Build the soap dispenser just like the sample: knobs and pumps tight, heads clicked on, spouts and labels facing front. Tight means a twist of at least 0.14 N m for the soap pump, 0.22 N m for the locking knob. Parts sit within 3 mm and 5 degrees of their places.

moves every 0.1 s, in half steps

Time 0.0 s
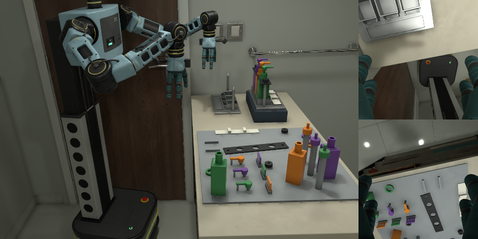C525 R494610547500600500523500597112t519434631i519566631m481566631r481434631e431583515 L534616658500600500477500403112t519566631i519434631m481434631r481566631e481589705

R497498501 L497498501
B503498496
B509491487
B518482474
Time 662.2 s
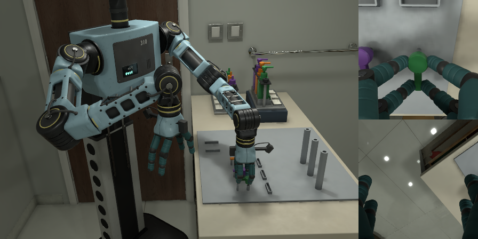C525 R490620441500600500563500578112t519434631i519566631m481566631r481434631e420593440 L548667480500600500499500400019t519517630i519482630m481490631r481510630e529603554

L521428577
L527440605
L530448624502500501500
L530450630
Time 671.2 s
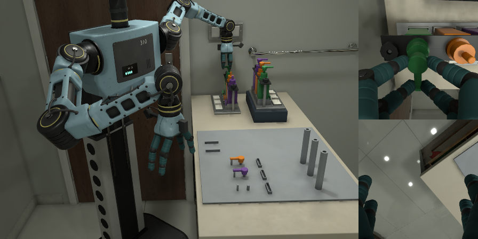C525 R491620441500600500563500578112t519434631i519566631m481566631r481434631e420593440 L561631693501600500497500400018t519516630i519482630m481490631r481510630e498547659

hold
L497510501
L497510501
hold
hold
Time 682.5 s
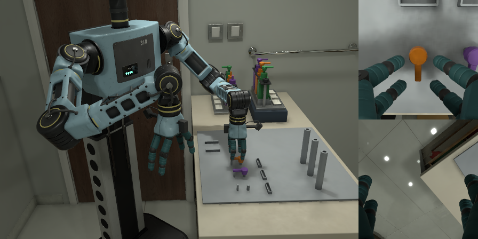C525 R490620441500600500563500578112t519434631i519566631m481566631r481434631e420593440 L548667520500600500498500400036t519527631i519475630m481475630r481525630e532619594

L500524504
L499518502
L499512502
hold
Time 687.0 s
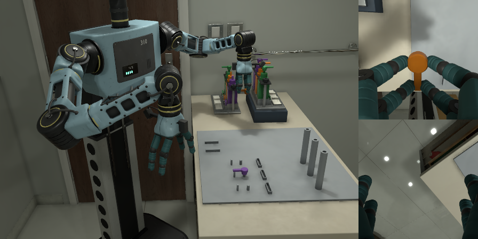C525 R491620441500600500563500578112t519434631i519566631m481566631r481434631e420593440 L566628592501600498499498400019t519517630i519481630m481490630r481509630e520594649

L499478633e422492544
L499480633e427498533
L499482633e433508523
L495486636t499482493i501530485e436516515
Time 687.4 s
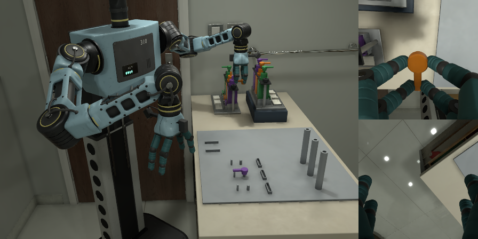C525 R491620441500600500563500578112t519434631i519566631m481566631r481434631e420593440 L566624614501600499499499400019t519517630i519481630m481490630r481509630e507595655

L492490634e440516511
L486494637e442510509
L484496638
L483498635
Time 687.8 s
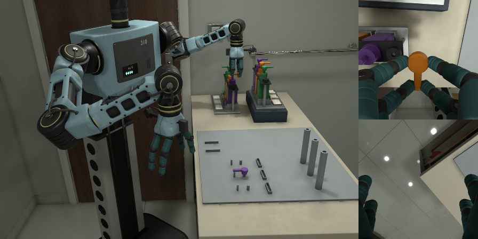C525 R491620441500600500563500578112t519434631i519566631m481566631r481434631e420594440 L564623634501600499499499400019t518517630i519482630m481490630r481509630e497597656

L484498631
L485498625
L487498620
L486500611
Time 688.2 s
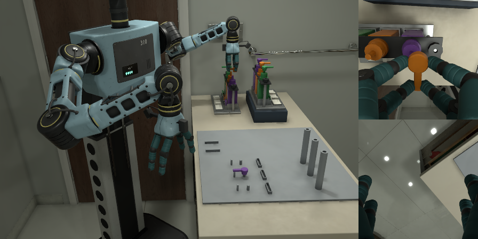C525 R491620441500600500563500578112t519434631i519566631m481566631r481434631e420594440 L563623655500600499499499400019t518517630i519482630m481490630r481509630e491597657

L485502602
L487504587
L490508574
L491512555
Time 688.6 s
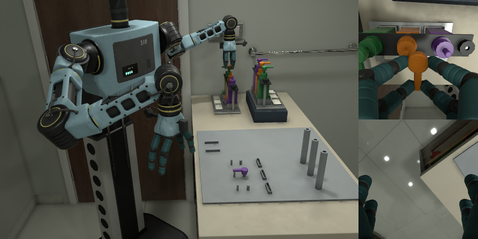C525 R491620441500600500563500578112t519434631i519566631m481566631r481434631e420594440 L561624671500600499499499400019t518517630i519482630m481490630r481509630e490595658

L493514538
L495512524
hold
hold
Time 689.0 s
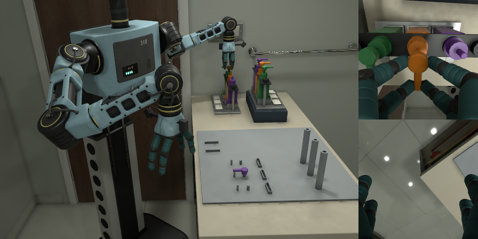C525 R491620441500600500563500578112t519434631i519566631m481566631r481434631e420594440 L561626675500600500499500400019t518517630i519482630m481490630r481509630e490595658

hold
hold
hold
hold
L496498499
hold
hold
L496498499
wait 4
L496500500
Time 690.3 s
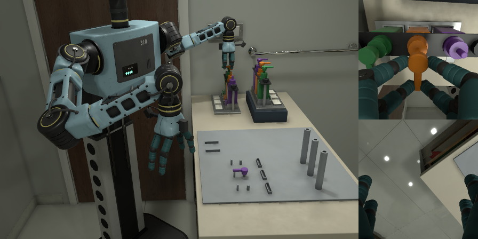C525 R491620441500600500563500578112t519434631i519566631m481566631r481434631e420594440 L560626675500600500499500400019t518517630i519482630m481490630r481509630e490595658

L496504500
L496506500
L497506501
L497506501
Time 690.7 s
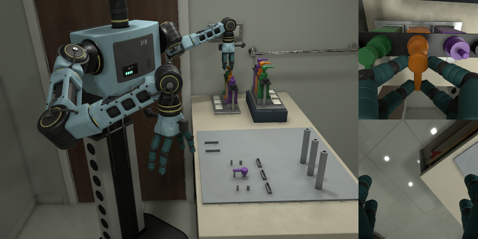C525 R491620441500600500563500578112t519434631i519566631m481566631r481434631e420594440 L560627676500600500499500400019t518517630i519482630m481490630r481509630e489595658

L498506499
L496506499
L496506499
L496506500
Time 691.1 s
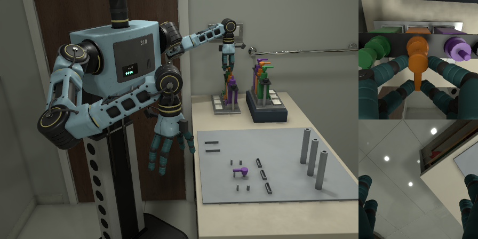C525 R491620441500600500563500578112t519434631i519566631m481566631r481434631e420594440 L560628675500600500499500400019t518517630i519482630m481490630r481509630e489595658

hold
L496504500
L498504499
L498504499
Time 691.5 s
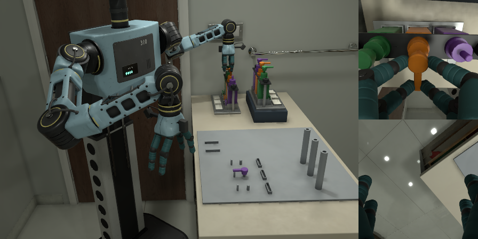C525 R491620441500600500563500578112t519434631i519566631m481566631r481434631e420594440 L560629675500600500499500400019t518517630i519482630m481490630r481509630e489596658

L497504501
L496506500t500483493i501530484m501529482r501472482
L497498501
hold
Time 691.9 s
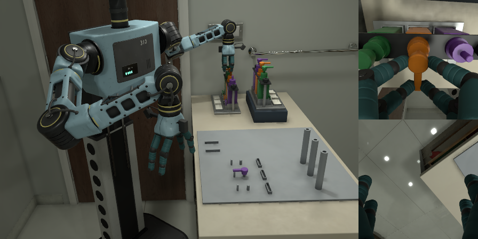C525 R491620441500600500563500578112t519434631i519566631m481566631r481434631e420594440 L560630676501600500499500400019t518517630i519482630m481490630r481509630e489596658

hold
hold
L496498499
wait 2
L496498500
hold
L496500500
L496502500
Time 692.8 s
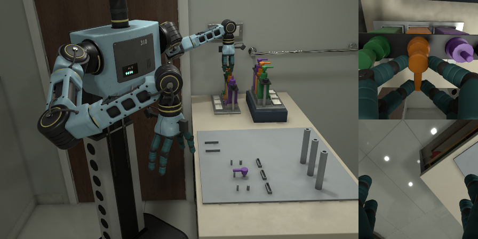C525 R491620441500600500563500578112t519434631i519566631m481566631r481434631e420594440 L560630676500600500499500400019t518517630i519482630m481490630r481509630e489596658

L496504499
L496504499
L496506499
hold
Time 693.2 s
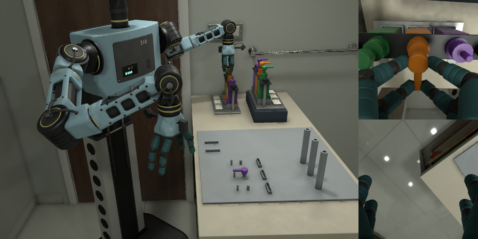C525 R491620441500600500563500578112t519434631i519566631m481566631r481434631e420594440 L560630675501600500499500400019t518517630i519482630m481490630r481509630e489596658

L496508499
L498508499
L498508499
L498508499
L497510501
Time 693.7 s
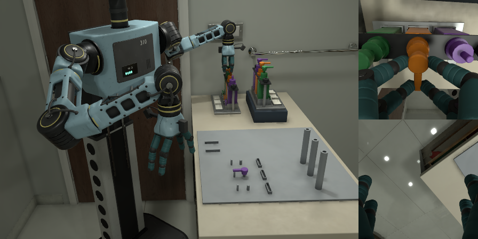C525 R490620441500600500563500578112t519434631i519566631m481566631r481434631e420594440 L560630675501600500499500400019t518517630i519482630m481490630r481509630e488596657

hold
L497512501
hold
L498510499
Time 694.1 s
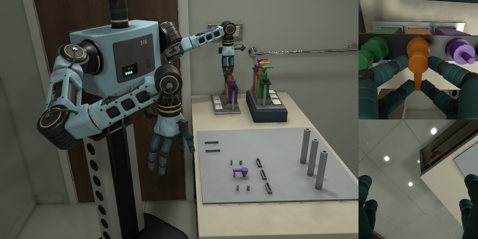C525 R491620441500600500563500578112t519434631i519566631m481566631r481434631e420594440 L560631675501600500499500400019t518517630i519482630m481490630r481509630e488597657

L496510499
hold
L497512501
L497512501
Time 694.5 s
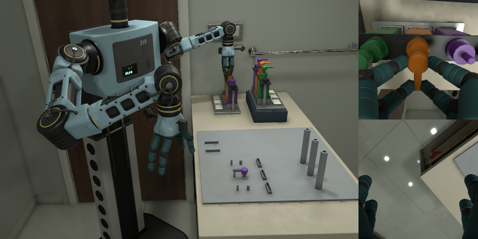C525 R490620441500600500563500578112t519434631i519566631m481566631r481434631e420594440 L560631675501600500499500400019t518517630i519482630m481490630r481509630e488597657

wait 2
L497508501
L497506501
L497504501
L497500501
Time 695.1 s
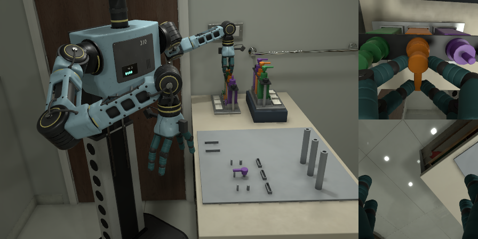C525 R490620441500600500563500578112t519434631i519566631m481566631r481434631e420594440 L560631675501600500499500400019t518517630i519482630m481490630r481509630e488597657

L496498500
L496496500
hold
L498494499t500486496i501526487m501526484r501475485
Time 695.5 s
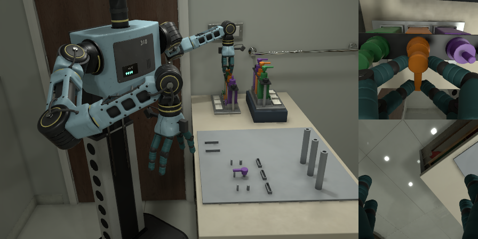C525 R491620441500600500563500578112t519434631i519566631m481566631r481434631e420594440 L560631675501600500499500400019t518517630i519482630m481490630r481509630e488597657

Lt500489497i501521491m501521488r501480489
Li501521491m501521488r501479489
Lt500487496i501522490m501522487r501478487
Lt500485494i501525488m501525485r501475485
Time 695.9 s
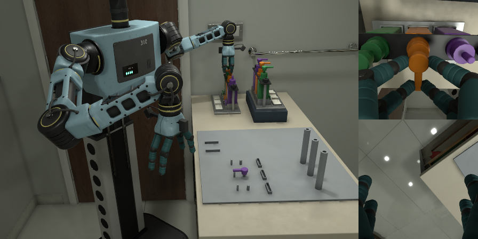C525 R491620441500600500563500578112t519434631i519566631m481566631r481434631e420594440 L560631675500600500499500400020t518518631i519482630m481490630r481510630e489597657

Lt500483493i501528486m501527483r501472482
Lt500482493i501529485m501528482r501471481
Li501529485m501528482r501471481
Li501529485m501528482r501471482
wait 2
Lt500491497i501515494m501515492r501484492
Lt500499500i500499500m500499500r500500499
Lt500502500i500498500m500498500r500502500
Lt500504500i500496500m500496500r500504500
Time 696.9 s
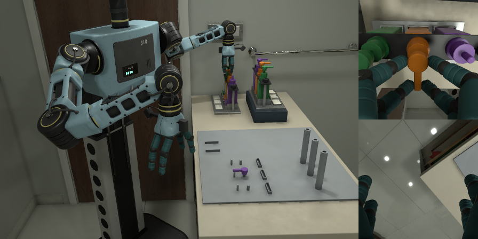C525 R491620441500600500563500578112t519434631i519566631m481566631r481434631e420594440 L560631675500600500499500400023t518519631i519480630m481488630r481511630e489596657

Lt500511500i500490500m500486500r500516500
Lt500512500i500487500m500482500r500519500
Lt500507500i500491500m500486500r500515500
Li500498500m500493500r500507500
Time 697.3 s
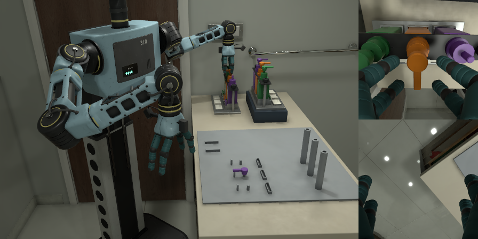C525 R491620441500600500563500578112t519434631i519566631m481566631r481434631e420594440 L560631675500600500499500400045t518530631i519469630m481472630r481528631e489596657

Lt500499500
L496498500i500502501
hold
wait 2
L498484499m500500501
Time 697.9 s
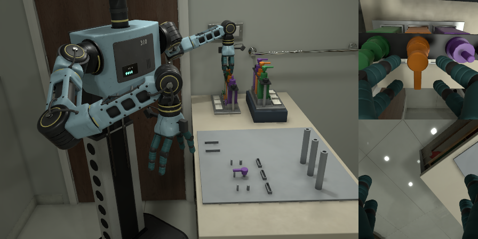C525 R491620441500600500563500578112t519434631i519566631m481566631r481434631e420594440 L560631675500600500499500400042t518529631i519471631m481471630r481529631e488596657

L497470497
L498454488
L497452475
L501464444
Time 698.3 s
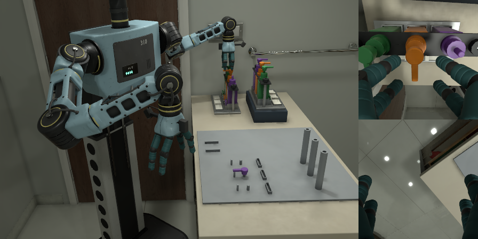C525 R491620441500600500563500578112t519434631i519566631m481566631r481434631e420594440 L560625674501600500499500400042t518529631i519471631m481471631r481529631e490595658

L502480413
L508494389e507512494
L510500377e513512494
L509504374e517510494
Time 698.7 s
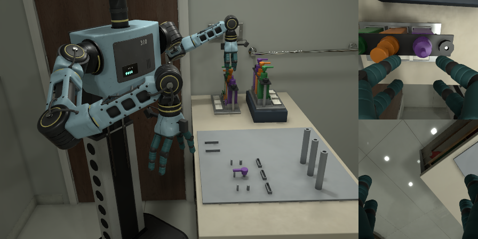C525 R491620441500600500563500578112t519434631i519566631m481566631r481434631e420594440 L562623657501600501499501400042t518529631i519471631m481471631r481529631e491597657

L506506371e524506494
L506504371e525488501
L506506371e533482504
L504516370e540484503
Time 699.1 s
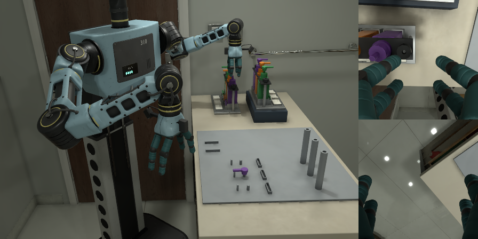C525 R491620441500600500563500578112t519434631i519566631m481566631r481434631e420593440 L563623639501600501499501400042t518529631i519471631m481471631r481529631e495596657

L502528371e545490496
L498546376e541494495
L492562385
L487576392
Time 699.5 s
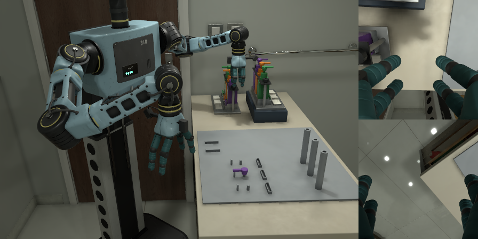C525 R491620441500600500563500578112t519434631i519566631m481566631r481434631e420594440 L564630615500600502499502400042t518529631i519471631m481471631r481529631e503594656

L485582397e537504487
L487582398496502499500
L487582398
L488578396
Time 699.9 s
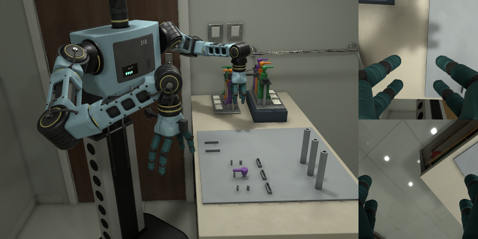C525 R491620441500600500563500578112t519434631i519566631m481566631r481434631e420594440 L562644598500600501498501400042t518529631i519471631m481471631r481529631e511594654

L486572393
L483556396
L483542407e581470455
L485532412496498499500e549532448
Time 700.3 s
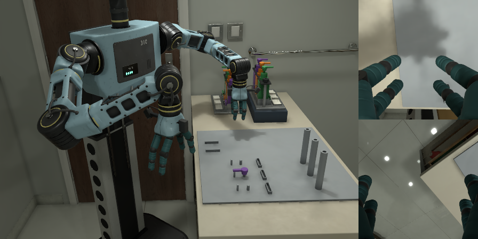C525 R491620441500600500563500578112t519434631i519566631m481566631r481434631e420593440 L559655580500600502498502400042t518529631i519471631m481471631r481529631e527586647

L485526402
L482520383
L481514370
L480510365
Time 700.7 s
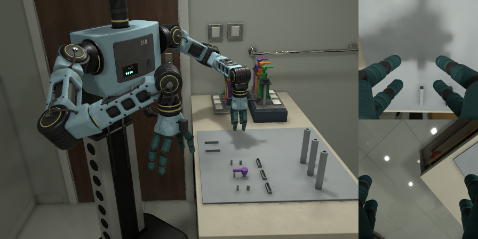C525 R491620441500600500563500578112t519434631i519566631m481566631r481434631e420594440 L557659563500600501499501400042t518529631i519471631m481471631r481529631e530603634

L480508367
L478506371
L477506373
L477506373
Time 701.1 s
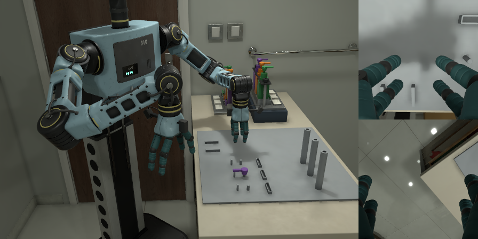C525 R491620441500600500563500578112t519434631i519566631m481566631r481434631e420594440 L554661540500600501499501400042t518529631i519471631m481471631r481529631e533615613

L478506371
L479504373e504510377
L480504378e500500382
L482504387e496492391
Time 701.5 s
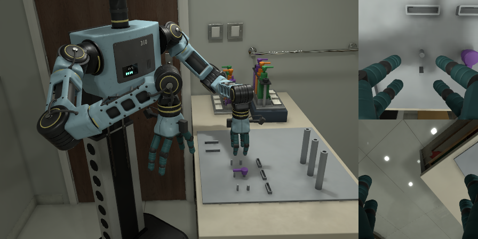C525 R490620441500600500563500578112t519434631i519566631m481566631r481434631e420594440 L551662518500600501498501400042t518529631i519471631m481471631r481529631e533618591

L483506401
L486506417
L489506435
L494504455
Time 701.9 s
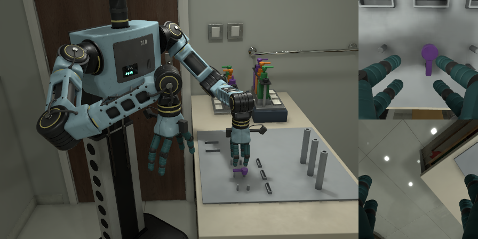C525 R490620441500600500563500578112t519434631i519566631m481566631r481434631e420593440 L548663503501600501498501400042t518529631i519471631m481471631r481529631e531616576

L497504475
hold
hold
hold
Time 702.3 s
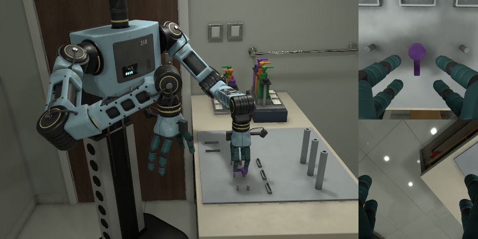C525 R490620441500600500563500578112t519434631i519566631m481566631r481434631e420593440 L548663499501600500499500400042t518529631i519471631m481471631r481529631e530616573

hold
hold
hold
L500500504
hold
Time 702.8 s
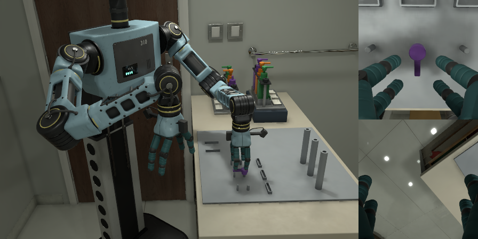C525 R490620441500600500563500578112t519434631i519566631m481566631r481434631e420593440 L548663499501600500499500400042t518529631i519471631m481471631r481529631e530616574

hold
L500498504
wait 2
L499506502t500498500i500502500m500502500r500498501
L499512502t500496500i500506499m500506499r500495500
